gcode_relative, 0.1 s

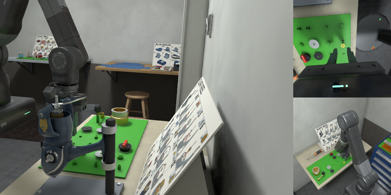R 407 -88 68, -1 -1 -100, -100 -3 1, 31. Base. Camera 747 -768 373, -13 96 -25, 99 15 5

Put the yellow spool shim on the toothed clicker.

G91 G1 X-1.3 Y0.7 Z-7.8 A0.2 B-0.1 C-0.8 S30.7
